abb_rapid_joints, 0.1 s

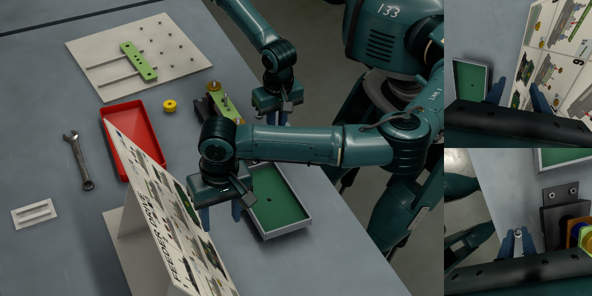R joints 98 22 -113 124 -94 69 15, 303 -51 48, -1 0 -100, 100 -6 -1, 16. L joints 97 31 -97 65 -82 89 -61, 584 222 151, 0 -1 -100, 100 -8 0, 50. Torso joints 405. Base. Camera 933 973 1128, -31 -65 -69, -90 44 -2
T_ROB_R: MoveAbsJ [98.1,22.2,-113.1,124.3,-94.5,69.1,14.6], vmax, fine, tool0;
T_ROB_R: g_MoveTo 16.1;
T_ROB_L: MoveAbsJ [97.0,31.2,-97.5,65.1,-82.3,88.9,-61.4], vmax, fine, tool0;
T_ROB_L: g_MoveTo 50.3;
Set_torso [405.1];
Set_base [0.0,0.0,0.0];

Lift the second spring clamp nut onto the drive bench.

T_ROB_R: MoveAbsJ [94.7,21.4,-115.6,122.7,-99.0,67.2,16.6], vmax, fine, tool0;
T_ROB_R: g_MoveTo 0.0;
Set_base [-0.1,0.0,0.0];
